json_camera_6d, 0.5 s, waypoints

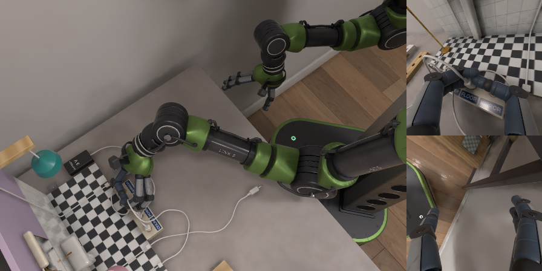R 135 -123 1138, -45 42 79, -86 -45 -25, 126, tips 0 -75 146, 12 74 147, -12 74 147. L -185 167 873, -27 95 15, -76 -31 57, 0, tips 0 3 127, 12 -1 129, -12 -17 131. Camera 1684, -2 -38 -92
{"right": {"position": [0.135, -0.123, 1.138], "rotation": [-0.252, 0.790, -0.559, -0.859, -0.449, -0.247], "gripper": 0.126, "thumb": [0.000, -0.075, 0.146], "index": [0.012, 0.074, 0.147], "middle": [-0.012, 0.074, 0.147]}, "left": {"position": [-0.185, 0.167, 0.873], "rotation": [-0.588, -0.038, -0.808, -0.763, -0.306, 0.569], "gripper": 0.000, "thumb": [0.000, 0.003, 0.127], "index": [0.012, -0.001, 0.129], "middle": [-0.012, -0.017, 0.131]}}

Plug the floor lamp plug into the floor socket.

{"right": {"position": [0.135, -0.123, 1.138], "rotation": [-0.252, 0.790, -0.559, -0.859, -0.449, -0.247], "gripper": 0.126, "thumb": [0.000, -0.075, 0.146], "index": [0.012, 0.074, 0.147], "middle": [-0.012, 0.074, 0.147]}, "left": {"position": [-0.183, 0.169, 0.882], "rotation": [-0.589, -0.037, -0.807, -0.763, -0.305, 0.570], "gripper": 0.000, "thumb": [0.000, -0.006, 0.120], "index": [0.012, 0.005, 0.125], "middle": [-0.012, -0.006, 0.126]}}
